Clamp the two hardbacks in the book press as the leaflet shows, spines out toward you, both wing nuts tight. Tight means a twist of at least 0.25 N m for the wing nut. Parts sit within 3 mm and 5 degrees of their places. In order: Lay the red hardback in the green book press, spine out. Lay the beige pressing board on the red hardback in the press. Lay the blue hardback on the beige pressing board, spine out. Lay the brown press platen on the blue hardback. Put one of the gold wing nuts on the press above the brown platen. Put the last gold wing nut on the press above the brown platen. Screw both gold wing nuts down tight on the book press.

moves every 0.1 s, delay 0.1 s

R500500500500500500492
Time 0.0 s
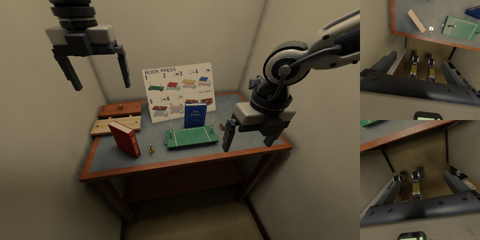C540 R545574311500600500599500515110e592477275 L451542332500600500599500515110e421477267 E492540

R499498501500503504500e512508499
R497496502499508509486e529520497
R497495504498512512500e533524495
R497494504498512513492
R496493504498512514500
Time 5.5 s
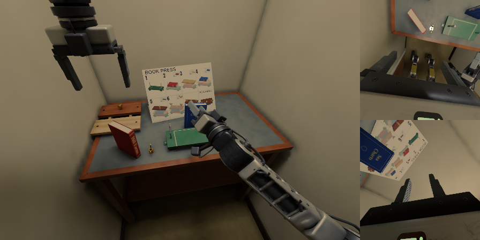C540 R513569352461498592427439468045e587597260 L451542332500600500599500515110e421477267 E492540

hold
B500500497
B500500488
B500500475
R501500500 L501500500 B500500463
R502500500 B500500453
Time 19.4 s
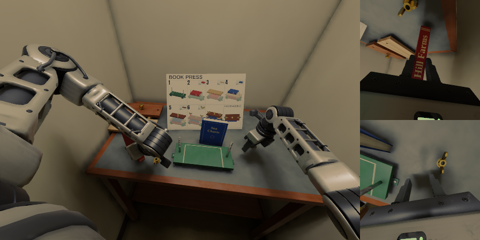C540 R576624351491598517589500546045e577566269 L458606338449569552428500430028e428528326 E526540

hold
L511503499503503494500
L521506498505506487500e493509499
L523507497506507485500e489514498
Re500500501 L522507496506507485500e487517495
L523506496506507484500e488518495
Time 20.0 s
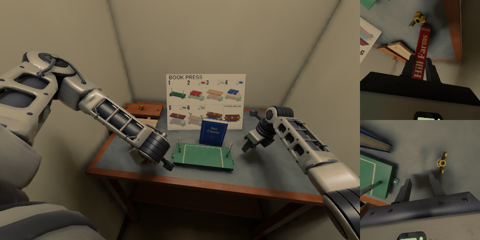C540 R577624351491598517589500546045e577566269 L465609337465573559425516436028e426532325 E526540

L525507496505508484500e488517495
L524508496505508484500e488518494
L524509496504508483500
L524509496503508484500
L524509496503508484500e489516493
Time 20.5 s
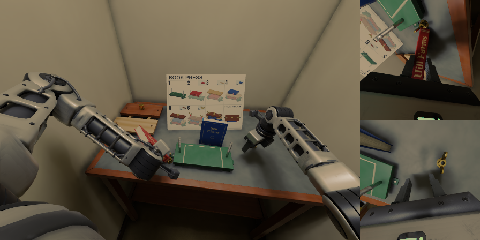C540 R576624351491598517589500546045e577566269 L478612336496570571426546451027e420541322 E526540

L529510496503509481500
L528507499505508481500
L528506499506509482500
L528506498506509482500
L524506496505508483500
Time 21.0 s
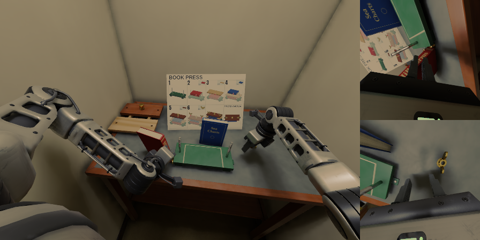C540 R576624351491598517589500546045e577566269 L491615334526561575438570465000e418549320 E526540

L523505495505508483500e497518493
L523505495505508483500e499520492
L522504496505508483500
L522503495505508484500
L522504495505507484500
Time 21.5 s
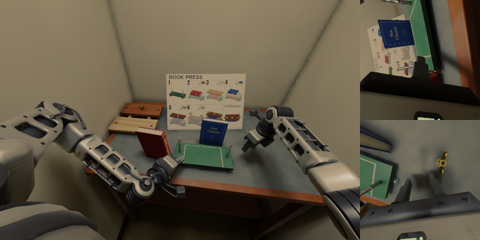C540 R576624351491598517589500546045e577566269 L504618331554540574460590481000e418558317 E526540

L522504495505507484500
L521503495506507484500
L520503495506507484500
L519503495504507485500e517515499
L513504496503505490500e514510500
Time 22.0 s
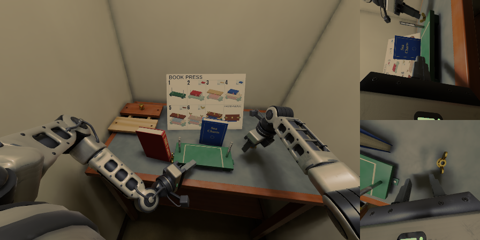C540 R576624351491598517589500546045e577566269 L515620329571513569487599495000e425568315 E526540

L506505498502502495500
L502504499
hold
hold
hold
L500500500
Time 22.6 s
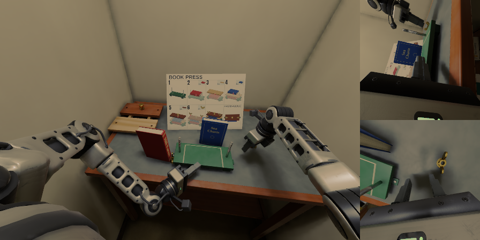C540 R576624351491598517589500546045e577566269 L519622328575504566497600498000e429571315 E526540

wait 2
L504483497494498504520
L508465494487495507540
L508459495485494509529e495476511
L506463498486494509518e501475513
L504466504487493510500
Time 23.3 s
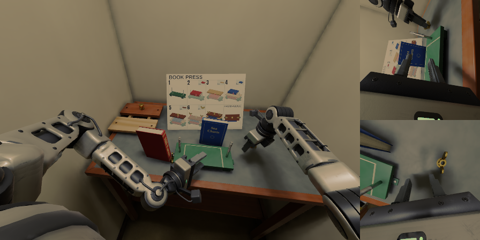C540 R576624351491598517589500546045e577566269 L522607326569523568488597480054e426564318 E526540

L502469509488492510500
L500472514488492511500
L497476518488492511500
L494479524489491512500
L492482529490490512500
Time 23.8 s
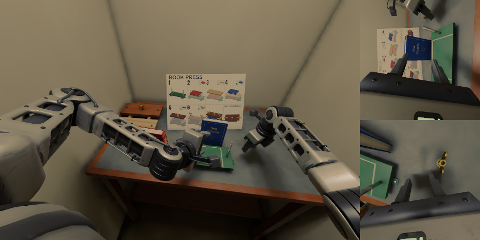C540 R576624351491598517589500546045e577566269 L522592333551551569474586455057e429551324 E526540

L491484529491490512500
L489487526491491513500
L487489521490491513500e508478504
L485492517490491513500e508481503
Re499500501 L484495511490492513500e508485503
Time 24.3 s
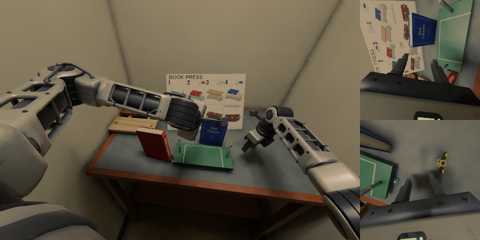C540 R576624351491598517589500546045e577567269 L516584347524573564465569436057e432538327 E526540

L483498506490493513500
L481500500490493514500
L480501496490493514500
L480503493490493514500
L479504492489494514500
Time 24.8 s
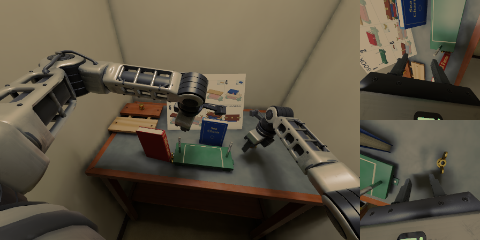C540 R576624351491598517589500546045e577567269 L505583348496587550460544420057e436532328 E526540

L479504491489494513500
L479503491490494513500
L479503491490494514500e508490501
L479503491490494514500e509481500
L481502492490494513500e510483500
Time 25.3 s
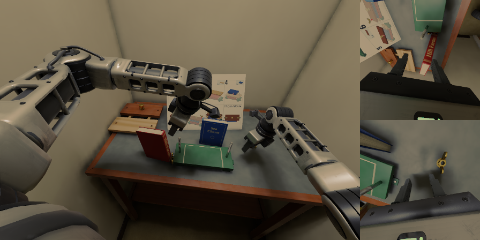C540 R576624351491598517589500546045e577567269 L494586343468590530462517409057e439529329 E526540

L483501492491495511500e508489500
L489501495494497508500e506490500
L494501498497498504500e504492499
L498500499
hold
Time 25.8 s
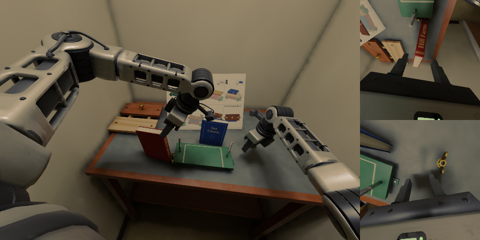C540 R576623351491598517589500546045e577566269 L487585340454587516467500405057e443521329 E526540

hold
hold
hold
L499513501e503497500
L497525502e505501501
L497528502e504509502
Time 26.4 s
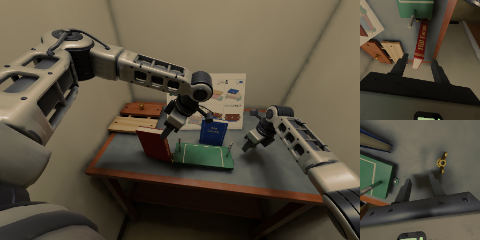C540 R577623351491598517589500546045e577567269 L487589340454587516467500405057e443521329 E526540

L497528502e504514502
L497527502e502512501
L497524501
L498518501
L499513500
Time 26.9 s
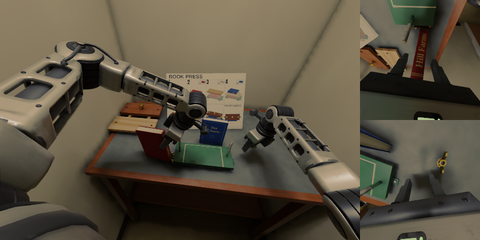C540 R576623351491598517589500546045e577567269 L485603341454587516467500405057e444526329 E526540

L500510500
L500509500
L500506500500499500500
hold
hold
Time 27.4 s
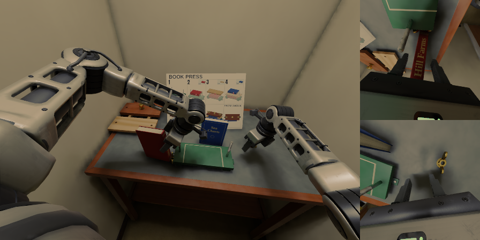C540 R576623351491598517589500546045e577566269 L485608341454587516468500405057e445530330 E526540

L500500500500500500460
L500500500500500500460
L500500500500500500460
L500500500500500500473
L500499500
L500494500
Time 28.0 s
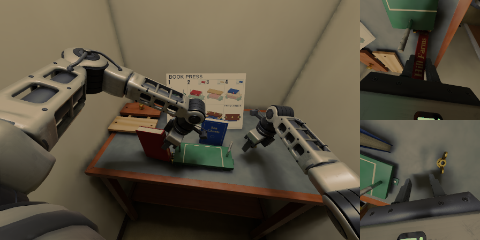C540 R576623351491598517589500546045e577566269 L485608341454587516468500405027e445530330 E526540

L500488500
L500485500
L500486500
L500490501
hold
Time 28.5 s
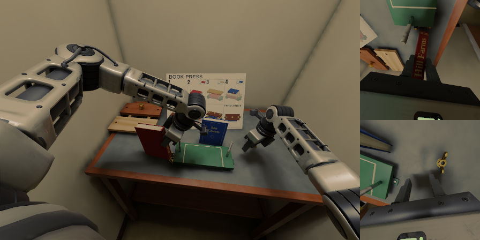C540 R576623351491598517589500546045e577566269 L485603341454588516468500405027e444527329 E526540

L500498500501500502500
hold
hold
hold
L503495509502505495500
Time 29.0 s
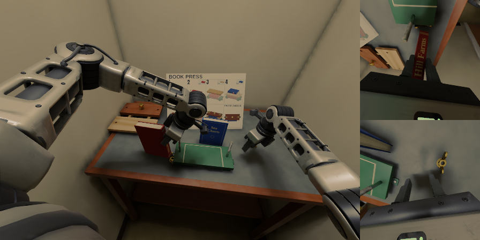C540 R576623351491598517589500546045e577566269 L485602341453587516468501405027e444527329 E526540

L506491519505510490500
L507490522506511488500
L508490520506510488500
L510490516506510488500e479493495
L512492511506511488500
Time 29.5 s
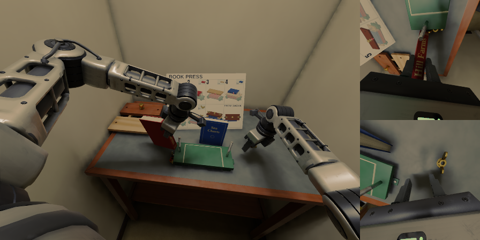C540 R576623351491598517589500546045e577566269 L488598350473592529455515412027e435525327 E526540

L515493505506511488500
L518494500506510488500
L521495493506510488500
L524497487506510488500
L527497480506509487500
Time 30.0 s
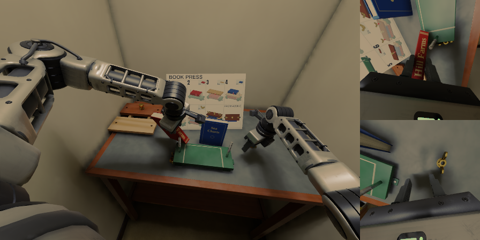C540 R576624351491598517589500546045e577566269 L497596352503591542445536425027e426525325 E526540

L529498475506509487500
L529500472507510487500
L528502472507510487500e505512503
Re499499501 L525504474507509487500e505513502
L522505477507508487500e504517501
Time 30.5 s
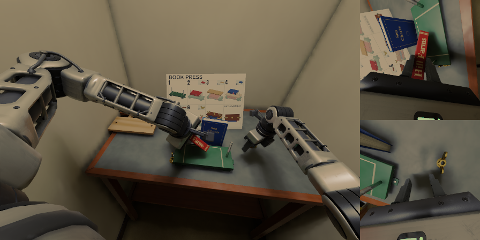C540 R576624351491598517589500546045e577566269 L513597339533580549444559442027e427532325 E526540

L517507481508508487500e499522499
L514506485509507486500e496524497
L509509488509506486500e492525495
L505510492509506487500
L501512495510506487500
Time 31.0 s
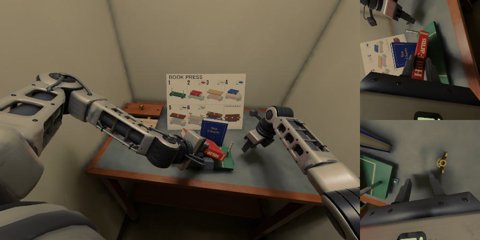C540 R576624351491598517589500546045e577567269 L522600329559560553455580459027e426543324 E526540

L499513498511505486500
L497513498511505486500
L496513499510505486500
L497513498510505486500
L497513498511505487500
